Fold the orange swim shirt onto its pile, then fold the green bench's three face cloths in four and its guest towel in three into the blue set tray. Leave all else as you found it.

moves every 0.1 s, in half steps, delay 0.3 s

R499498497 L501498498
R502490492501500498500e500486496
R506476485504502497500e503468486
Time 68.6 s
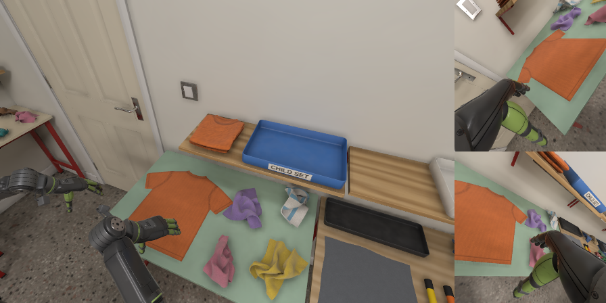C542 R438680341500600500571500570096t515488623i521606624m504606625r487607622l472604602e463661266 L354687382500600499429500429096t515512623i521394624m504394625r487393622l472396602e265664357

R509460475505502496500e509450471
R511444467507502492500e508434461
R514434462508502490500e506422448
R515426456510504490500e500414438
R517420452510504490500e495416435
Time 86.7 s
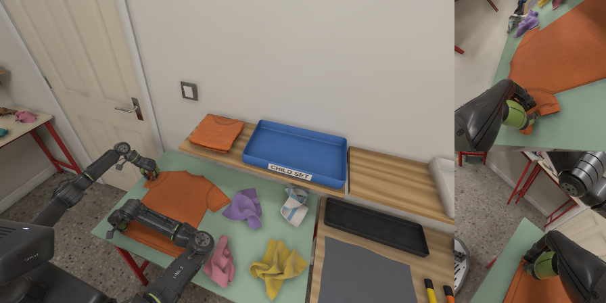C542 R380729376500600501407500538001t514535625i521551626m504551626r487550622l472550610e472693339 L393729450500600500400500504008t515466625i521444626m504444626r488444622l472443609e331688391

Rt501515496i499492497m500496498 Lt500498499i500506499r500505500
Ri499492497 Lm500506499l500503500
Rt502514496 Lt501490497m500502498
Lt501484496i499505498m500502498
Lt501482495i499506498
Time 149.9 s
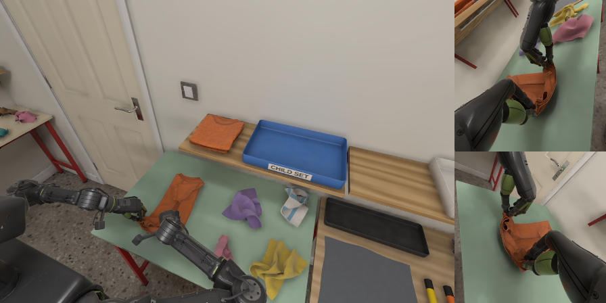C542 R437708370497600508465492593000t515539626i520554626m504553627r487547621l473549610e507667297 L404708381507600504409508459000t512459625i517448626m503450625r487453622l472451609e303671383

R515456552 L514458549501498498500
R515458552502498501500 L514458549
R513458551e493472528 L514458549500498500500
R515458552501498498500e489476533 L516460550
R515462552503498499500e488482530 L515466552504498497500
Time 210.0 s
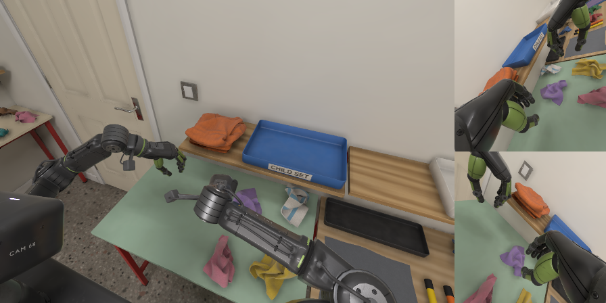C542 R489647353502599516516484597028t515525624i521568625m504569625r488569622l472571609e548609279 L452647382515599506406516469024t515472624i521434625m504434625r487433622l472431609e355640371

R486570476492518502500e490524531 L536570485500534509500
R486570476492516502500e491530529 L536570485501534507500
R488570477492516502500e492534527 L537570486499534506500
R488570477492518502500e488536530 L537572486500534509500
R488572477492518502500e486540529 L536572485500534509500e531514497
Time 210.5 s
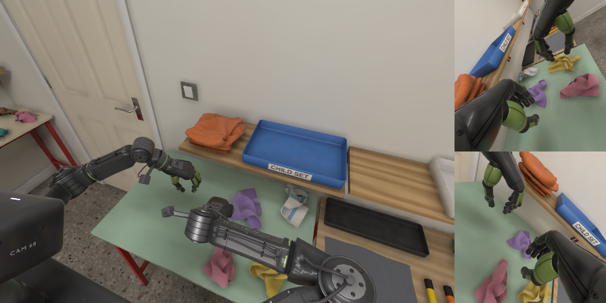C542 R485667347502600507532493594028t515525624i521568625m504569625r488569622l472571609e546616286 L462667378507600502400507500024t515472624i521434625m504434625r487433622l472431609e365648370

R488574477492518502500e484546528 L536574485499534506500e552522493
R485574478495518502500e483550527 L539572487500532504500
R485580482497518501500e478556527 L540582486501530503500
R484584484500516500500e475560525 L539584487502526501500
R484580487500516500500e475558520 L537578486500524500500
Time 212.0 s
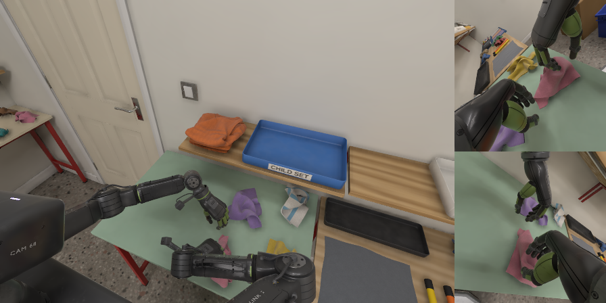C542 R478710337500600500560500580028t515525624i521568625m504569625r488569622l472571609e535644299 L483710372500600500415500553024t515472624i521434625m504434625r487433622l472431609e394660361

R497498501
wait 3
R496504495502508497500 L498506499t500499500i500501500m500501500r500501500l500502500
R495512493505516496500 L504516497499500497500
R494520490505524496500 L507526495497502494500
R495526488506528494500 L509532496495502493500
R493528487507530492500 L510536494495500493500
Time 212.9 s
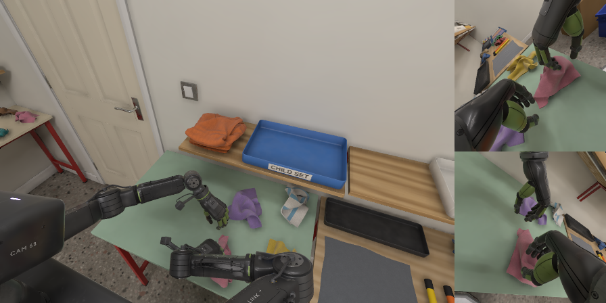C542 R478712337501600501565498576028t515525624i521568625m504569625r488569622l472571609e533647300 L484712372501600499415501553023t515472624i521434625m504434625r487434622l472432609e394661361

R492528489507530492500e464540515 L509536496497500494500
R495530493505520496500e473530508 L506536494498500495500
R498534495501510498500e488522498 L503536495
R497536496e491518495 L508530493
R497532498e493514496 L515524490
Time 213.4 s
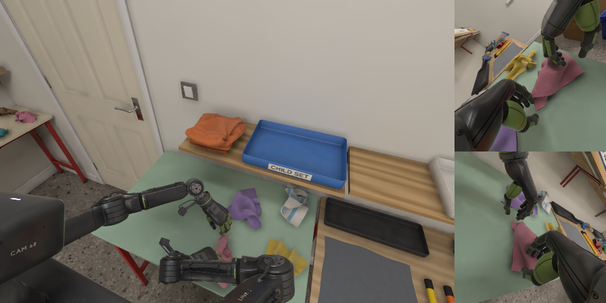C542 R477721334508600505582491557028t515525624i521568625m504569625r488569622l472571609e525657303 L487723371507600495416508553022t515472624i521435625m504435625r487434622l472432609e398665357

R498524499e495510497 L516514488
R498516499e498504499 L515504490
R499508497 L508498493
Le505492503
hold
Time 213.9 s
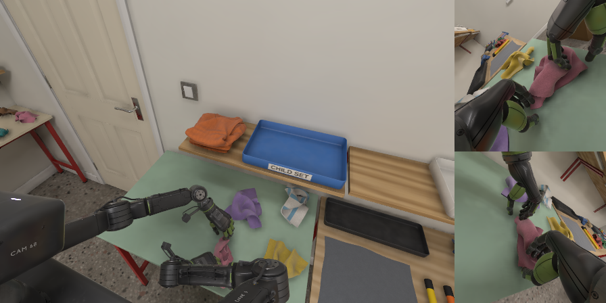C542 R477728334508600505582491556028t515525624i521568625m504568625r488569622l472571609e523661302 L490728369507600495416508553022t515472624i521435625m504435625r487434622l472432609e403666353

Ri500501500
hold
hold
R498502499 L498500499
L498502499
L499504497
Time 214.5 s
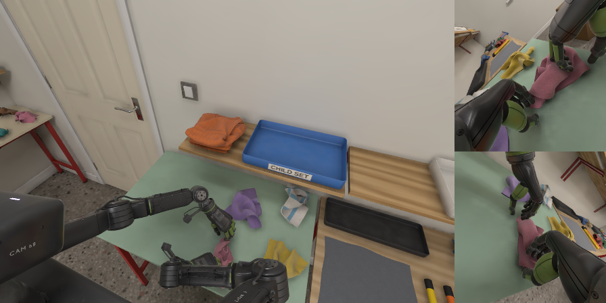C542 R477728334508600505582491557028t515525624i521568625m504568625r488569622l472571609e523661302 L491728368507600496416508553022t515472624i521435625m504435625r487434622l472432609e404665354

L499504497
L499504497
Rm500501501 L498504499
R499502497
hold
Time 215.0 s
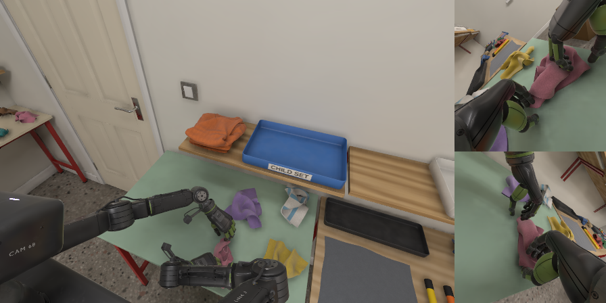C542 R477728334508600505582491556028t515525624i521568625m504568625r488569622l472571609e523661302 L491729368507600496416508553022t515472624i521435625m504435625r487434622l472432609e404665353

hold
R498502499500500500500
R498502499504500497500m501501500 L497502496501500503500
R499502497505500496500 L497502496503500504500t499500500
R497504496507500492500 L499502497503500506500
R495502497507500492500m500501501 L496502500505500507500
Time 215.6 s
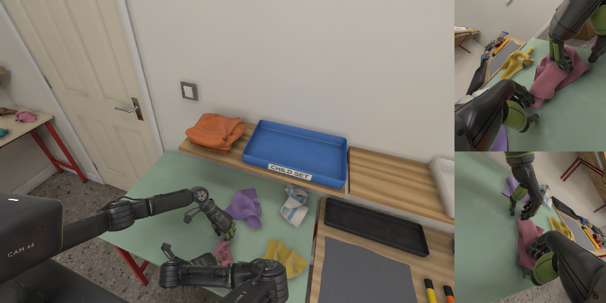C542 R477728334509599507582488556028t515525624i521568625m504568625r488569622l472571609e522661302 L491729368506600496416507553022t515471624i521435625m504435625r487434622l472432609e405665353

R497500498504500493500 L492502502i500499500
R497502498503500495500 L486502504503500504500
L483502506m499500500
L479502509
R498500499 L476502510
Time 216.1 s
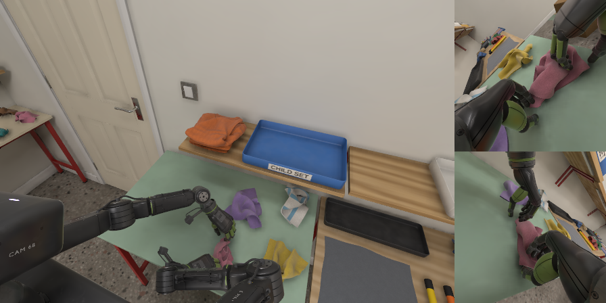C542 R477728334516598511581481556028t515525624i521569625m504568625r488569622l472571609e520663303 L490729369502600499416503554023t515472624i521434625m504435625r487434622l472432609e405664354

L479502509
Rm499501501 L483502506
L485502506i501501500
Ri500499500
Li500502500m501499500
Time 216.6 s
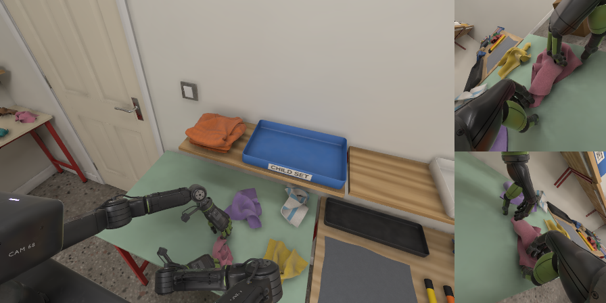C542 R477728334516598511581481556028t515525624i521569625m504568625r488569622l472571609e519663303 L486729371502600499416502554023t515472624i521434625m503435625r487434622l472432609e401665355

Lm501499501
hold
L498498499500502500500
L497496498498504499500
Rm501501500 L497492498499508497500
L497486498497512496500
L500484496496512495500m500500499
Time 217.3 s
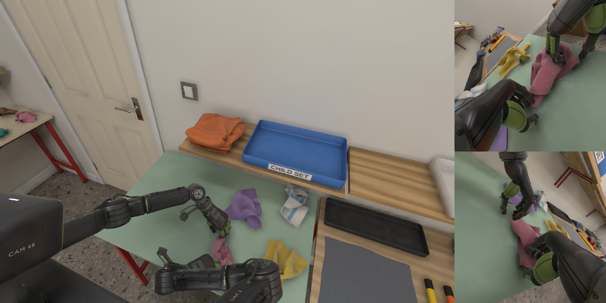C542 R477728334516598511581481556028t515525624i521568625m504568625r488569622l472571609e519663303 L485729371502600498416503554022t515472624i521435625m504434626r487434622l472432609e401665355

Rm500501501 L509488491i500499500
L510496490
L509502491
L505508491e510494499
L501510494e506494501
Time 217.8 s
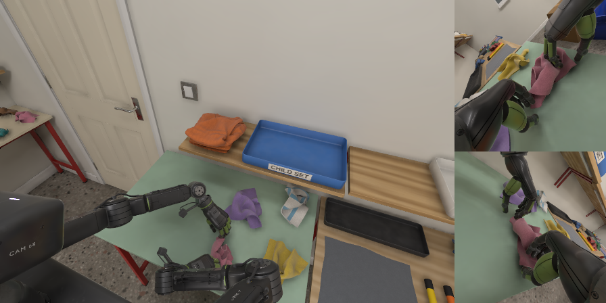C542 R477728334516598511581481556028t515525624i521568625m504568625r488569622l472571609e519663303 L486727370505600496421507560022t515472624i521435625m504434625r487434622l472432609e403664355

L498508499e504496500
Ri500500501
hold
hold
hold
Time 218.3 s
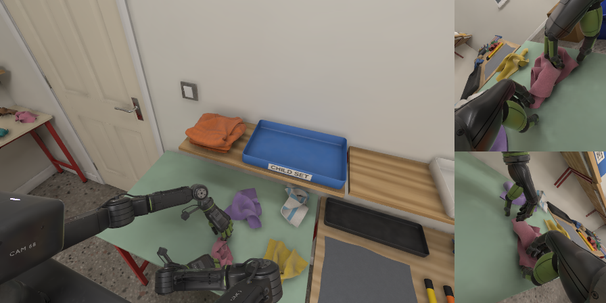C542 R477728334516598511581481556028t515525624i521568626m504568625r488569622l472571609e519664303 L488729369505600496420507560022t515472624i521435625m504434625r487434622l472432609e405663355

Ri500501499
hold
L498500499
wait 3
L498500499
R499502497 L498502499
hold
hold
L498502499
R500502500i500499500m499501500 Lm500501501
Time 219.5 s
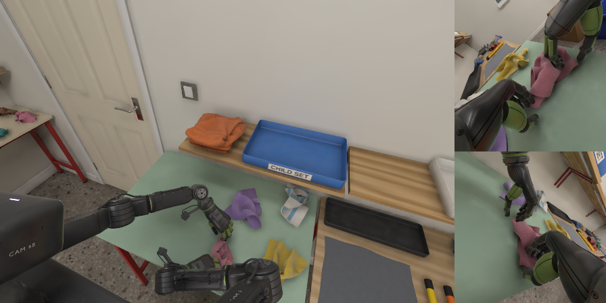C542 R477729334516598511581481556028t515525624i521569625m504569625r488569622l472571609e519664303 L488729369505600495420507560022t515472624i521435625m504434625r487434622l472432609e405663355

Lt501500500
hold
R499502497 Lm499500500
hold
Rt500503500i500497500m500498500r500496500l500496500 Lt500497500i500503501m500504500r500504500l500504500
Rt500504500i500496500m501496500r500495500l500495500 Lt500495500i500504500m500505500r500505500l500506500
Rt500504500i500495500r500495500l500495500 Li500505500m500506500r500505500l500506500
Rt500504500i500495500m500496500r500494500l500494500 Lt500496500i500507500m500506500r500506500l501506500
Rt500504500i500495500m500496500r500494500l500494500 Lt500496500i500506500m500506500r500506500l501506500
Ri500494499m500496500r500494500l500494500 L496504500t500496500i500507500m500506500r500506500l500506500
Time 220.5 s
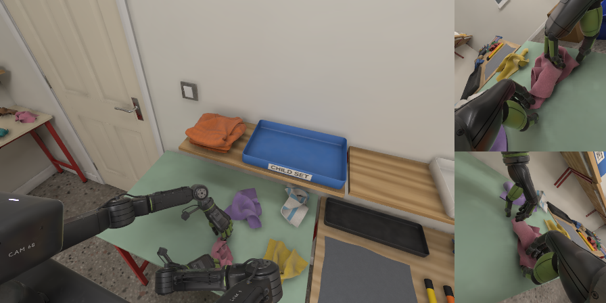C542 R477729334516598511581480556022t515529624i521565625m504566625r488565622l472567610e519664303 L488729369505600495420507560014t515468624i521438626m504440626r487439622l472438609e405663355

Rt500504500i500493499m500496500r500494500l501494500 Lt500496500i500508499m500506499r500506500l500506500
Rt500504500m500496501r500494499l501494500 Lt500496500i500508499m500506499r500506500l500506500
R497504498t500505500i500495500m500496501r500493499l500494500 Lt499496500i500508499m500506500r500506500l500506500
Rt500505500i500496500m500496500r500493499l500494500 Lt499495500i500506498m500505500r500505500
Rt500505500i500495500m500501500r500494499l500494500 Lt500495500
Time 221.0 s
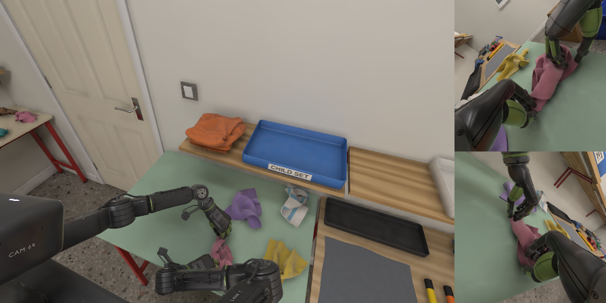C542 R477728334516598511581480556011t515533625i521557625m504561625r487556622l473556610e519663303 L488729369505600495420507560000t515461624i521448626m504450625r487449622l472448610e405663355

R497504496t500506500i500494500m500501500r500493499 L496502500t500493500
Rt500507499i500494499
R497502496t500505499i500492498 L496504500t501494498i499502500m500501500
Rt500507498i499494498r501499499l500503500 Lt502488496i499505498m501503499
Rt500512496i499492497m500499500 Lt502485495i499507497
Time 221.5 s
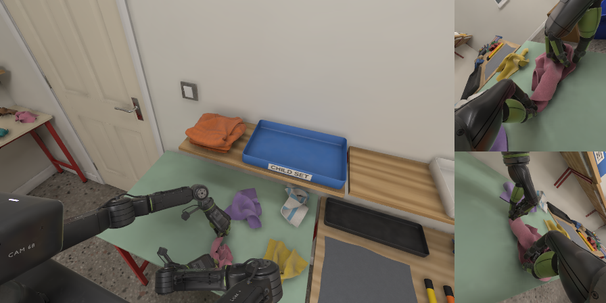C542 R477728334516598511581480556006t515536626i522555627m504560625r486551623l472549610e519663303 L488729369505600496420507560000t514459626i522452625m504453625r487453622l472451610e405663355

Rt501515495i499491497m500498500
Rr501498499
hold
Rr501497499
hold
Rt501515495i498490496 L497502498t502487495i498508497m500504498
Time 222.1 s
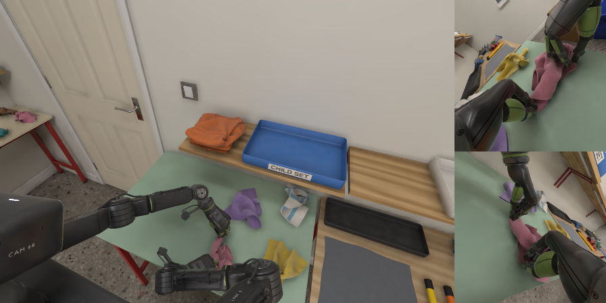C542 R477728334516598511581481556004t515537625i522554627m504559625r488551622l472552610e519663303 L488729369505600496420507560000t514456625i522451625m504453626r487453622l472451610e405663355

R497494498t502522492i498486495m501497499r500497498 L494492499t503480492i498511495m500506497
R496480500t502526489i498484493m501496498r500496498 L493480501t504475490i498514494e485486515
R496470500e502482513 L493470501t504476490m501507496e482482520
R493468501t502525489i497483493m500497499e499466527 L493466501
R494478499i497483493e497470526 L492476498
hold
R498496499 Lt504501500i504499500m501498499r500496500l500496500
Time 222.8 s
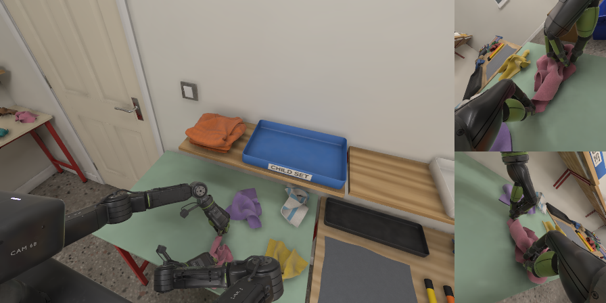C542 R476723334515598511581481556001t514540624i520556627m504557624r487549621l472552610e519660306 L487723370505600496420506560000t511456625i517450625m503452626r487453622l472451610e401660358

hold
Ri499482493
L498498499
Lt503494498i500501499m501501499
hold
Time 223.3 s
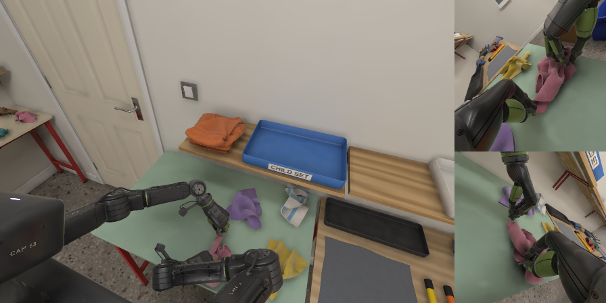C542 R476722334515598511581481556001t515540624i522555627m504557624r487549621l472552610e519658308 L486723370505600496420506560000t512459625i521451625m503450625r487449622l472447610e400660359

Rt503524490 Lt503493498
Lt503492497i500501499
Lm500502499
hold
Lt503490497i500502499
Lt504489497
Rm500497499l500499500
Lt503491497i499501499
Lt503493498i499500500
Rt503524490
Lt504491497i500502499
Lt504487496i500504498m500503499
Lt504488496
Lt503494498i500500499m500502499
Lt503497499i500498500m500501499
Rm500496499 Lt503496499i500499500
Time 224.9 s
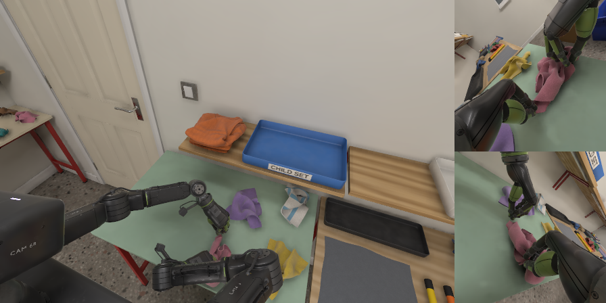C542 R476722334515598511581481556000t514541624i522555627m504557624r487549621l472551610e519658308 L486723370505600496420506560000t512458625i521453625m504449625r487449622l472447610e400660359

Lt503492498i499500500m500502500
Ri497482493 Lt504490497i500501499m501502499
Rt504524490 Lt503493498i500500499
Lt503493498
Lm500502499
Rt507524490 Lt503492497i500501499
hold
Ri503480493 Lt503492498
Lt504490497i499502499m500503499
Rl500499500
Lt503494498i499500500m500502499
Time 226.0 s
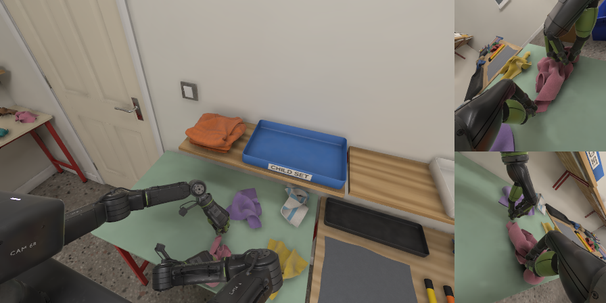C542 R476722334515598511581481556000t510541624i517556627m504557625r487548621l472551610e519658308 L486723370505600496420506560000t512458624i521453625m504449625r487449622l472447610e400660359

Rm501494497
Lt504490497i500502499m500502499
Lt504486495i500504498m500503498
hold
Lt504493498i500501500m501502499
Lt504492498
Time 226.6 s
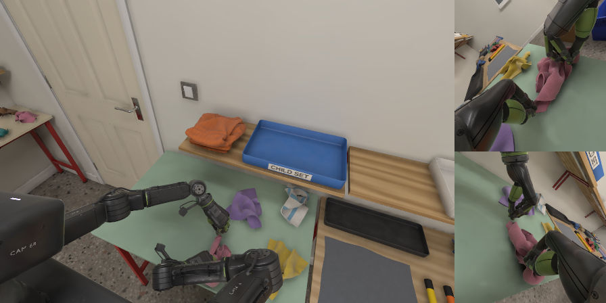C542 R476722334515598511581481556000t511545623i520548625m504559625r488548621l472550610e519658308 L486723370505600496420506560000t512457624i521453624m503449625r487449622l472447610e400660359

hold
Lt504487496i499505498m500504498
Lt504489496i499505498
Lt504491496i499504498m500503498
Lt504493498i500502499m500503499
Lt504489497i500503499
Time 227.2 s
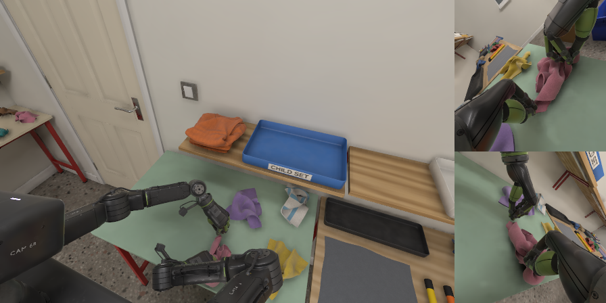C542 R476722334515598511581481556000t511545623i520548625m504559625r488548621l472550610e519658308 L486723370505600496420506560000t512456624i521452625m504449625r487449622l472447610e400660359

Li500503499m501503499
Lt503496499i500499500m501501499
Lt503499499i500498500m500501499
Lt503498499i500499500m500502499
Lt504492498i500502499m500503499
Lt504488497i499503499m500504499
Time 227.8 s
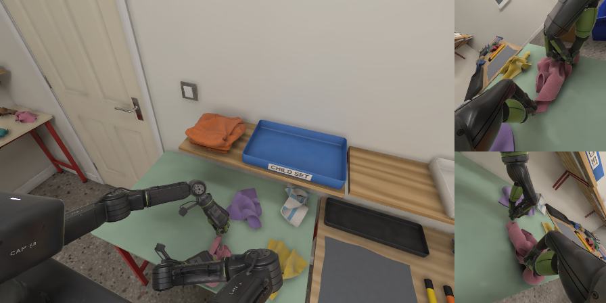C542 R476722334515598511581481556000t511545623i520548625m504559625r488548621l472550610e519658308 L486723370505600496420506560000t512458624i521452625m504449625r487449622l472447610e400660359

Lt504490497i499502499m500503499
Lt503498499i500498500m500501499
Lt503495499i500501500m501502499
Lt504493498
Lt504489497i500503499m501503499
Lm500503498
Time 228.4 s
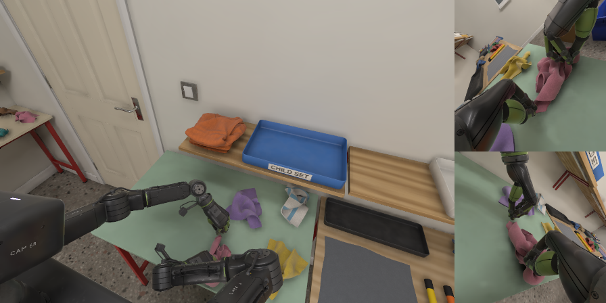C542 R476722334515598511581481556000t511545623i520548625m504559625r488548621l472550610e519658308 L486723370505600496420506560000t512458625i521451625m504449626r487449622l472447610e400660359

Li499504498
Lt503495498i499502499
Lt503491497i499504498m500504498
Lt504486495i499508497m501505498
Lt504483493i499509496m501506497
Lt504485494i499508496
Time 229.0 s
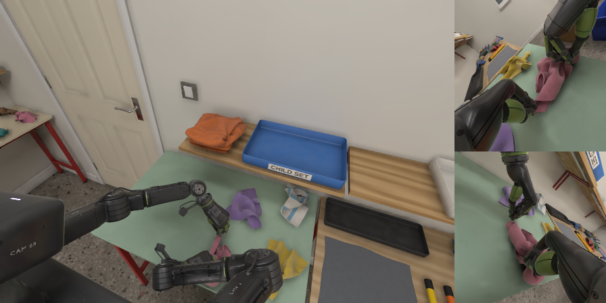C542 R476722334515598511581481556000t511545623i520548625m504559625r488548621l472550610e519658308 L486723370505600496420506560000t512455624i521450625m504448626r487449622l472447610e400660359

Lt504487495i499507497m500506498
Lt505484493i499509496m500506497
hold
Lt504486495i499508497
Lt505485494i499509497
hold
Lt504489496i499507497m501505498
Lt504492497i499506498m501504498
Lt504491497
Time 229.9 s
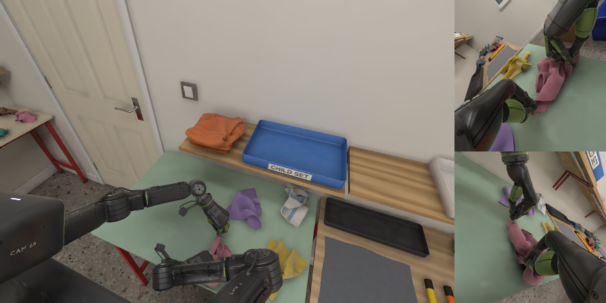C542 R476722334515598511581481556000t511545623i520548625m504559625r488548621l472550610e519658308 L486723370505600496420506560000t512454624i521450625m503448626r487449622l472447610e400660359

Lt504489496i500507497m501505497
Lt504492497i500505498m500504498
Lt504490497i499505498m500505498
R498498499500498500500t506522490r500499500 L498496499t504487495i499507497
R498490499500494500500t507525488i499486493m501492497 L494488503501498498500t503495498i499501499m500499499r500494501l499494501
R500478500500488500500r501498499 L486476508501492498500t503516502i501482503m499482502r500485501l498483502
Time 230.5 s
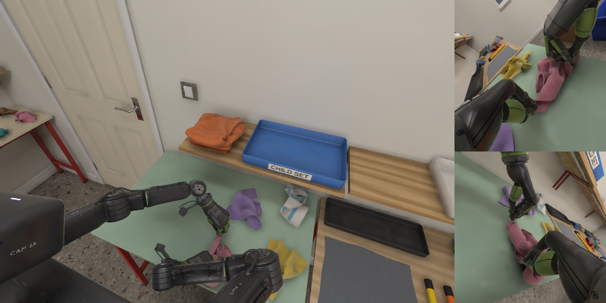C542 R476722334515598511581481556000t511545623i520548625m504559625r488548621l472550610e519658308 L486723370505600496420506560000t512455624i522450625m504448626r487449622l472447610e400660359

R499464502500482500500 L476460514499486497500t503532501i500469501m500475500r500474501l499474501
R499450506497476501500i497488494m500491496 L468448521498480495500t503529502i500473500m501476500r501473499l502475499
R496440511498470499500e527440508 L454444525498476492500t500523499i499486498m501487498r501483498l502483498
R493432517500466500500e527428508 L441448527496474491500i499492498m501491499r500491498l502491498
R490426522503466499500r500501500e524426506 L429458529495474488500
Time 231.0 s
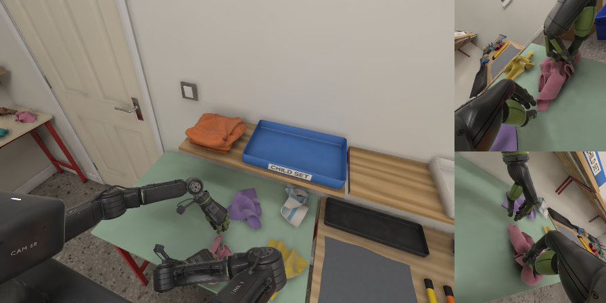C542 R476715335513598512573482566000t512549622i522545624m504561626r488546620l472550610e523652308 L482716373507600496415508552041t515480625i522424627m503425626r487424623l471422611e391659363

R485422526505468498500 L420468529496474486500r500498500
R483422530505468498500 L414472527497472485500
R483424530504468497500 L414472527495472484500
R484424528506466497500e519428490 L415472526494474485500e401492481
R484422528506466497500e522426485 L416474527496474486500
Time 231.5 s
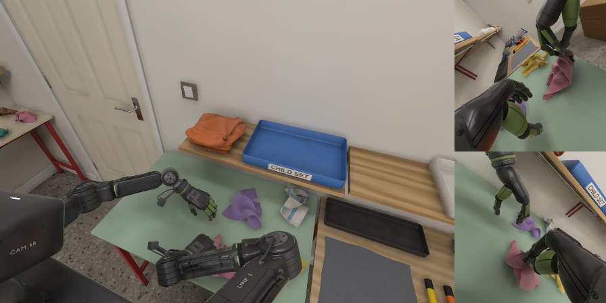C542 R473696342510598518549479585000t512551621i522546624m503560626r488547620l472550610e529634309 L464705381520598496406520529060t515491624i521416625m504416625r488415621l473413609e363660365

R486422529505468498500e520430477 L416474524497476485500
R483422530507470499500 L415476521497478485500
R480422528510472499500 L412482515498484487500
R475420528512472500500 L411488508498490487500
R471420527513472501500e507454479 L410490505501494487500
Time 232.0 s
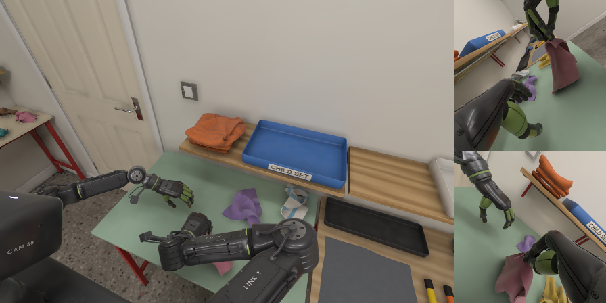C542 R469677350506597525523474594000t512553620i522546624m504557625r488547620l472550610e534615305 L443698388533594499406533508060t515491624i521416625m504416625r488415621l473413609e336657357

R473420528513474501500i498490495l500502500e505454480 L411490503501496487500
R474426527513476501500e506462481 L416490503500494488500
R477432524513478501500 L425490504500494488500
R483446518509482500500 L442492502500496491500
R490460513506488501500t508516492 L458494502500498496500
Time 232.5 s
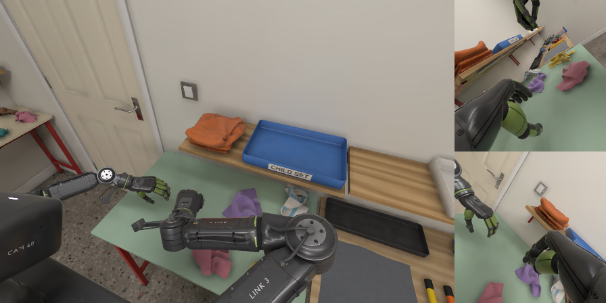C542 R462656359499593536499464593000t511553620i520546624m504558625r488547620l472551610e536603300 L419695391545589501411545499060t515491624i521416625m504416625r488415621l473413609e318653345

R496476507504492500500 L477496501499500497500
hold
R501498498502500501500
hold
hold
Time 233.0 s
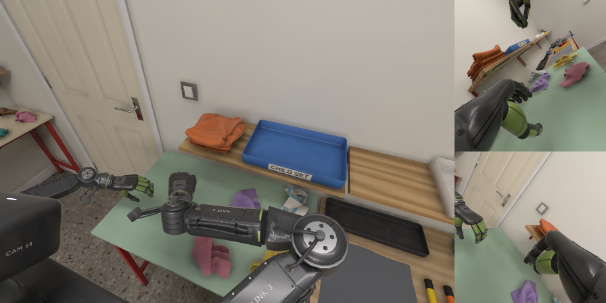C542 R458645364495591542487458590000t509553620i518546624m503559625r488547620l472552610e537600297 L407694393550586503414550496060t515491624i521416625m504416625r488415621l473413609e313652339

hold
hold
R502498497
R503498495 L503498495
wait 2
R502498497 L501496498
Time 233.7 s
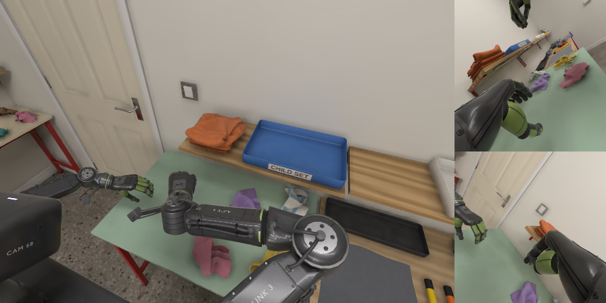C542 R458645364494591542487458590000t509553620i518546624m503559625r488547620l472552610e537600297 L408694393550586502414550497060t515491624i521416625m504416625r488415621l473413609e313651340

hold
R504504497498498499500t508514493i501490495m501493497r499502501l500502500
R507516499497494498500t507499499i502501499m501500498r499509502l498508500
R511532501495488497500t505480504i503518502m500507500r499516502l499516500
R515548502493482496500t504474504i502526502m501507499r500519501l499518500e516522484
R519560504491476495500t504475505i501522503m500508500l501513500e518524480
R522570505488472493500t503481502i501513501m500508500r500509500l501508499e517526482
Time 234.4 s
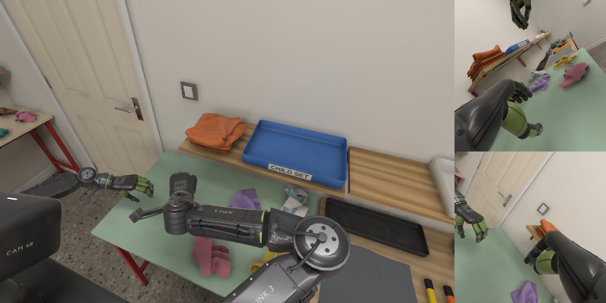C542 R459649364494592539483460590000t510551619i520547622m504561625r487556622l471560610e538602296 L408694392550586502414550497060t515491624i521416625m504416625r488415621l473413609e313651340

R524576506487470495500r500506500e512522486
R524578506487470495500
R522578505488468493500i500501500
R520578505486468492500
R520578505486470492500
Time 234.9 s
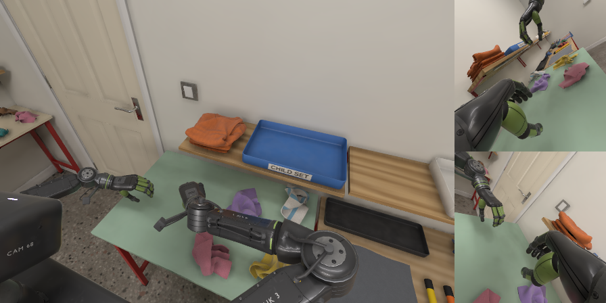C542 R465669365490596527458472586035t515522624i521572626m504572625r488572622l472575609e542608292 L408694393550586502414550497060t515491624i521416625m504416625r488415621l473413609e313651340

R519578506488470493500e458458547
R519568506490474494500
R516546504493482496500
R511530501495488497500
R509524500497490498500
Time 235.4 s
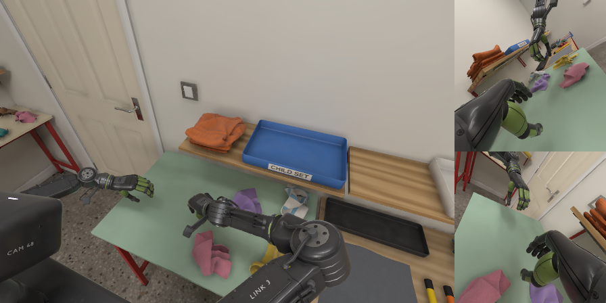C542 R469689367491599513435484575036t515521624i521572626m504572625r488573622l472575609e534601301 L408694392550586502414550497060t515491624i521416625m504416625r488415621l473413609e313651339

R507524499497492498500e475500525
R504524500497492498500e489514516
R507532499496490495500e493524517
R511556501494484494500e487540527
R511578504495480493500e484558532
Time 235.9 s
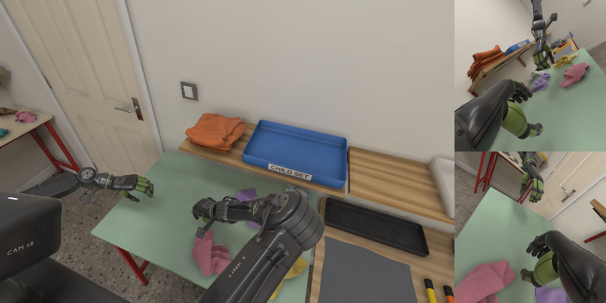C542 R472698368492599507427489567036t515521624i521572626m504572625r488573622l472575609e526598309 L408694392550586502414550497060t515491624i521416625m504416625r488415621l473413609e313651340

R510584503497482494500
R508574502497486496500
R504556500
R501538498
R499518497
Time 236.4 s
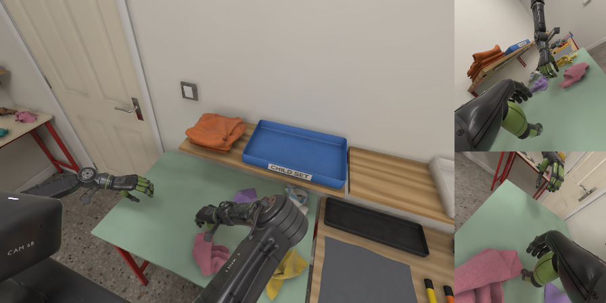C542 R475716368497600502418496556036t515521624i521572626m504572625r488573622l472575609e523612316 L408694393550586502414550497060t515491624i521416625m504416625r488415621l473413609e313651340

hold
hold
hold
hold
hold
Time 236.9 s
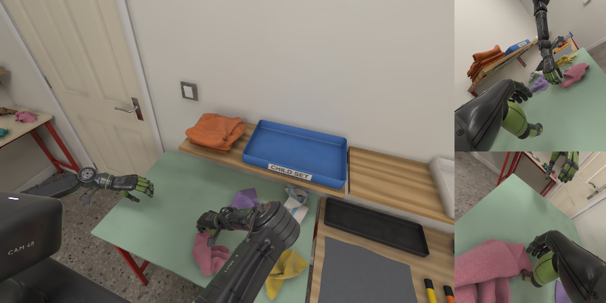C542 R475723369497600502416497555036t515521624i521572626m504572625r488573622l472575609e522617317 L408694393550586502414550497060t515491624i521416625m504416625r488415621l473413609e313651339

R503496499
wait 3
R501506498
R500520500
R499528502
R499522502
R500512500
